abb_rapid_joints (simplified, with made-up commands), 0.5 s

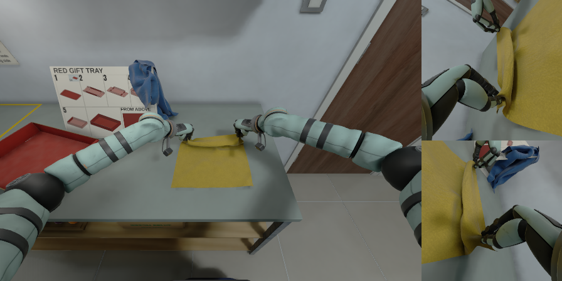R joints 76 50 -72 82 76 -35 6, 657 -118 842, 32 -1 -95, 57 80 19, 0, tips 14 31 105, 20 39 105, 2 38 106. L joints 62 42 -50 84 70 -49 4, 643 95 832, 32 -1 -95, -55 81 -19, 0, tips 11 -30 104, 15 -42 105, 3 -35 103. Torso joints 196. Base. Head 0 36. Camera 178 0 1315, 68 0 -73, 0 -100 0
T_ROB_R: MoveAbsJ [76.0,50.3,-71.8,81.7,76.4,-34.5,6.1], v10, fine, tool0;
T_ROB_R: g_MoveTo 0.0;
T_ROB_R: Set_thumb [14.0,31.5,105.3];
T_ROB_R: Set_index [20.0,39.2,104.6];
T_ROB_R: Set_middle [2.2,37.9,105.7];
T_ROB_L: MoveAbsJ [62.4,42.0,-50.2,83.8,69.6,-49.3,3.6], v10, fine, tool0;
T_ROB_L: g_MoveTo 0.0;
T_ROB_L: Set_thumb [11.5,-30.2,103.9];
T_ROB_L: Set_index [14.8,-41.7,105.1];
T_ROB_L: Set_middle [3.4,-34.7,103.3];
Set_torso [195.7];
Set_base [0.0,0.0,0.0];
Set_head [0.1,36.1];

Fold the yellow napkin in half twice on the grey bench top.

T_ROB_R: MoveAbsJ [67.4,56.2,-66.2,100.1,54.7,-39.6,25.9], v150, fine, tool0;
T_ROB_R: Set_thumb [14.4,51.1,97.4];
T_ROB_R: Set_index [15.8,27.9,98.8];
T_ROB_R: Set_middle [3.9,32.2,102.4];
T_ROB_L: MoveAbsJ [54.6,45.8,-48.0,99.1,57.1,-51.3,14.6], v150, fine, tool0;
T_ROB_L: g_MoveTo 0.1;
T_ROB_L: Set_thumb [14.8,-45.8,98.3];
T_ROB_L: Set_index [16.5,-29.5,99.9];
T_ROB_L: Set_middle [3.9,-32.8,102.2];
Set_base [0.0,-0.2,0.0];
Set_head [0.2,36.2];
